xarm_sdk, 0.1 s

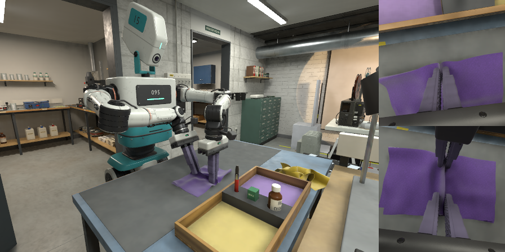R 416 -5 25, 47 0 -88, 0 -100 0, 11. L 502 -1 16, 0 0 -100, 0 -100 0, 5. Base. Camera 892 -532 364, -68 70 -20, 72 70 -1
right.set_servo_cartesian([415.5, -5.0, 25.3, 179.9, -28.1, 0.0])
right.set_gripper_position(76)
left.set_servo_cartesian([501.6, -0.8, 15.9, -179.9, 0.0, -0.2])
left.set_gripper_position(32)
base.move(0.0, 0.0, 0.0)

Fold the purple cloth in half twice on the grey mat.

right.set_servo_cartesian([415.5, -5.0, 25.1, 179.9, -28.2, 0.0])
right.set_gripper_position(56)
left.set_servo_cartesian([501.6, -0.9, 15.7, -179.9, 0.0, -0.2])
left.set_gripper_position(42)
base.move(-0.1, 0.0, 0.0)
